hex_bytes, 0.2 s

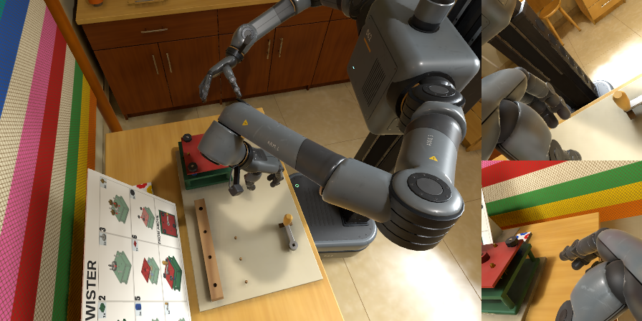R -50 712 728, 13 60 -79, -99 3 -13, 96, tips 17 -13 122, 29 106 123, 6 107 125, -18 107 121. L 71 670 370, -1 100 0, -94 -1 -35, 38, tips 16 -20 124, 26 -74 125, 6 -74 125, -13 -40 67. Base. Camera 827, 2 84 55, 100 -2 0

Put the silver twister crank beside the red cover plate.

8008008008008008000008008008008008008008008008008008008009A177C8517FF7FE85D9AD800800800800800800800800800800800800800800800
